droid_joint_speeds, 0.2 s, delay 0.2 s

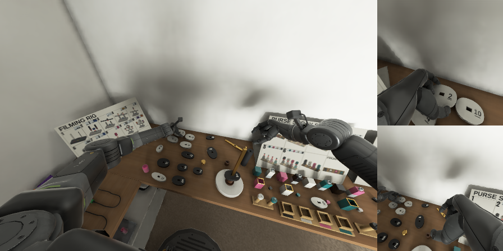R joints 61 56 -57 108 70 -52 58, 516 -160 1035, -1 58 -82, 100 3 1, 31, tips 15 15 124, 15 78 126, 6 44 74, -10 40 66, -21 39 59. L joints 56 33 -76 59 26 -35 104, 673 253 799, 34 -41 -85, -77 -64 0, 38, tips 15 -10 124, 15 -83 125, 6 -44 70, -10 -40 63, -21 -39 57. Torso joints 340. Base. Head 15 42. Camera 81 21 1438, 71 20 -67, 26 -97 0

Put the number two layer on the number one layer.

[0.00, -0.01, 0.00, -0.01, 0.00, 0.00, -0.01, 0.68, 0.000, 0.000, 0.000, 0.000, 0.000, 0.000, 0.000, 0.000, 0.000, 0.000, 0.000, 0.000, 0.000, 0.000, 0.000, 0.06, 0.30, -0.05, 0.85, 0.20, -0.15, -0.31, 0.75, 0.000, 0.000, 0.000, 0.000, 0.000, 0.000, 0.000, 0.000, -0.014, 0.001, 0.001, -0.010, -0.003, 0.000, -0.008, 0.000, 0.000, 0.000, 0.00, 0.00, 0.00]
